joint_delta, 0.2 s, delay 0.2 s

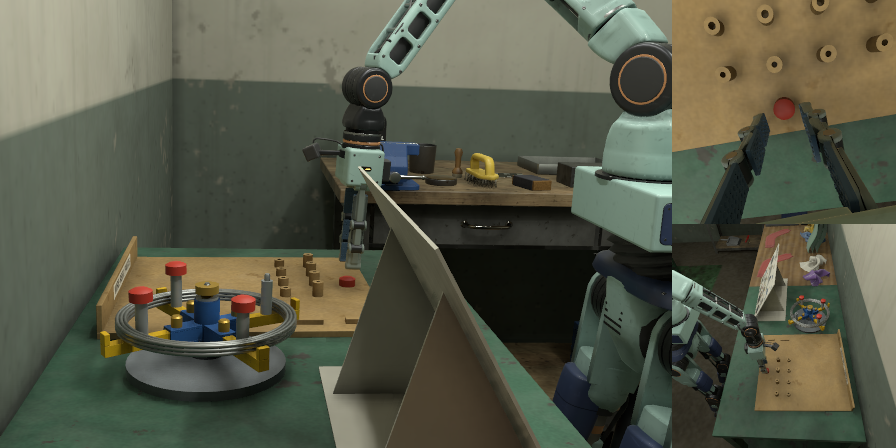R joints 52 45 37 114 -47 33 11, 458 -165 918, 6 0 -100, 9 -100 0, 39. Torso joints 454. Base. Camera 640 1147 1249, -12 -97 -21, -99 11 4

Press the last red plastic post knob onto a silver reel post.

R489513486495490489507500 B500500500
